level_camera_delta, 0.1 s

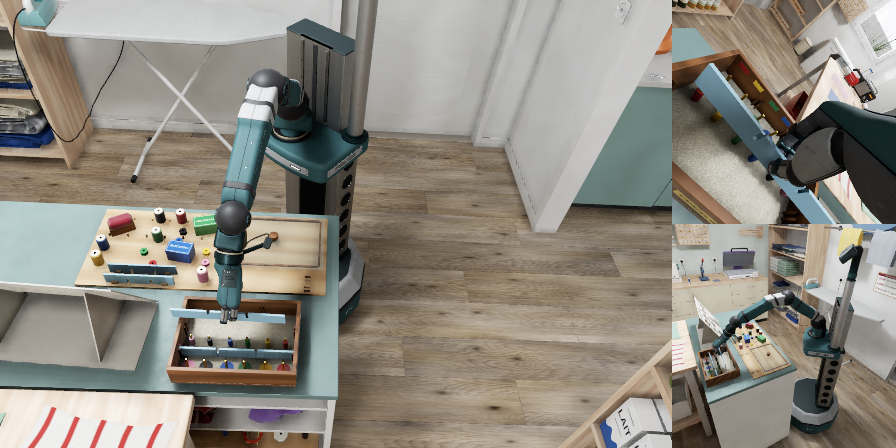R -192 1032 658, -15 99 -1, 4 -1 -100, 0, tips 16 40 124, 21 55 125, 4 54 125. Base. Camera 1133, 4 73 68, 100 -6 0

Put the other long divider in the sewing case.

R526500496500496500501t502518493i499488495m501495498 B500500487
